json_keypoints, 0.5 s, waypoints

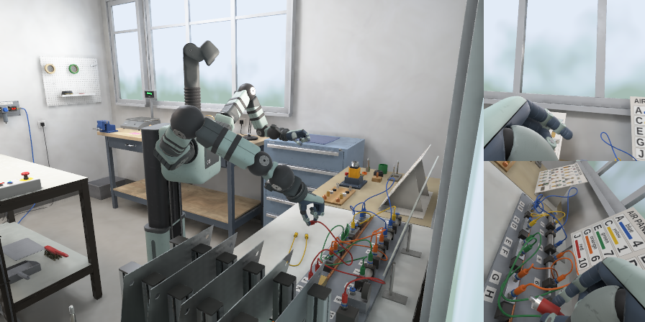R 568 -252 200, 13 10 -99, 68 71 16, 4, tips 14 26 105, 14 48 105, 6 37 56, -8 35 50. L 446 382 319, 56 -72 -41, -81 -37 -45, 16, tips 13 -19 104, 13 -59 105, 6 -37 62, -8 -34 55. Base. Camera 670 -1214 632, -31 92 -25, 95 32 -1
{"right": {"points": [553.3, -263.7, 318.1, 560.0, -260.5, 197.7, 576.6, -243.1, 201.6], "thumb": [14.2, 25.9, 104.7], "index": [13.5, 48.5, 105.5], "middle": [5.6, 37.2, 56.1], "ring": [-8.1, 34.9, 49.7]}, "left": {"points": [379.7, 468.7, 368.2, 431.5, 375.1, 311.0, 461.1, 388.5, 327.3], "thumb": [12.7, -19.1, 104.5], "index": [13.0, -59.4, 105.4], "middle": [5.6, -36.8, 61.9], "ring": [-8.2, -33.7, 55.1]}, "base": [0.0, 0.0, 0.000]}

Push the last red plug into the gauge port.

{"right": {"points": [584.6, -302.2, 328.0, 625.2, -321.8, 216.4, 636.1, -305.3, 219.2], "thumb": [14.2, 33.4, 102.7], "index": [14.3, 43.5, 103.9], "middle": [5.6, 37.2, 57.1], "ring": [-8.1, 34.9, 50.3]}, "left": {"points": [380.0, 468.6, 368.2, 431.6, 374.9, 310.8, 461.6, 388.5, 327.4], "thumb": [12.9, -19.5, 104.5], "index": [12.9, -59.2, 105.4], "middle": [5.6, -36.8, 62.0], "ring": [-8.3, -33.7, 55.2]}}
